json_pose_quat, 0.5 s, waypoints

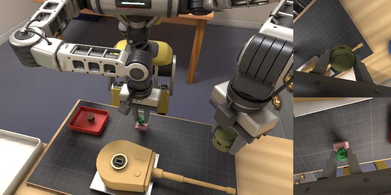R 376 56 54, 0 0 -100, -11 -99 0, 22. L 508 264 181, 0 1 -100, 85 53 0, 48. Base. Camera 765 119 555, -69 -8 -72, -11 99 0
{"right": {"position": [0.376, 0.056, 0.054], "rotation": [0.001, -0.998, 0.057, 0.000], "gripper": 0.022}, "left": {"position": [0.508, 0.264, 0.181], "rotation": [0.003, -0.486, -0.874, -0.003], "gripper": 0.048}, "base": [0.000, 0.000, 0.000]}

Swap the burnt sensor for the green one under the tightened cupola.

{"right": {"position": [0.410, 0.049, 0.112], "rotation": [0.000, -0.998, 0.057, 0.000], "gripper": 0.000}, "left": {"gripper": 0.039}}
